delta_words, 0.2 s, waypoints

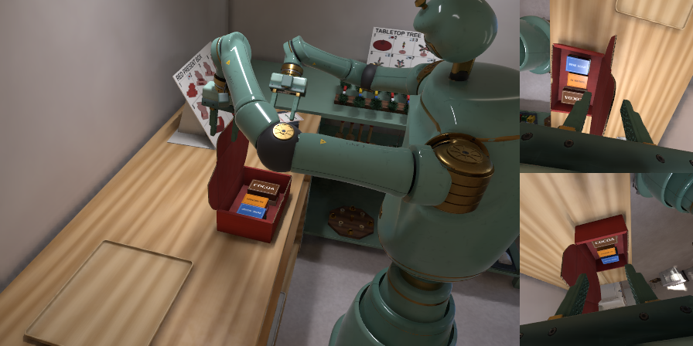R 97 568 1157, -19 77 -61, 96 0 -29, 55. L -63 508 916, -8 100 3, -96 -8 28, 45. Base. Camera 1597, 3 56 83, 100 -5 0

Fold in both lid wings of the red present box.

R right 0 L left 2 down 29 away 1 tipaway 1 tipleft 2 close 40 B500500500
